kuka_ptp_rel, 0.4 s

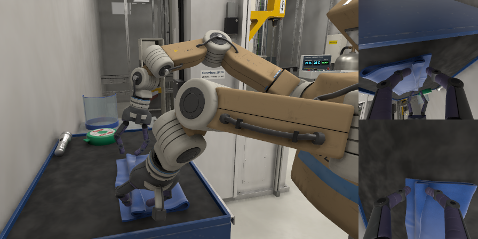R joints -48 146 35 74 -56 30 -51, 528 -419 38, 25 0 -97, -97 0 -25, 31, tips 0 -24 146, 0 23 147. L joints 105 -11 -98 48 -51 18 -19, 524 -124 37, 24 -56 -79, 97 7 24, 30, tips 0 25 146, 0 -23 147. Torso joints 457. Camera 556 364 355, -23 -93 -27, -97 24 -1

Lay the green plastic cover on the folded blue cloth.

R: PTP_REL {A1 -1.04, A2 0.38, A3 0.82, A4 -1.87, A5 1.17, A6 -0.95, A7 -0.15}
R: GRIP(51.7)
R: SET_thumb({thumb_x 0.0, thumb_y -8.2, thumb_z 0.1})
R: SET_index({index_x 0.0, index_y 7.4, index_z -0.1})
L: PTP_REL {A1 0.17, A2 -1.89, A3 -1.85, A4 -5.35, A5 1.18, A6 2.44, A7 -1.82}
L: GRIP(51.8)
L: SET_thumb({thumb_x 0.0, thumb_y 7.7, thumb_z 0.1})
L: SET_index({index_x 0.0, index_y -7.5, index_z 0.1})
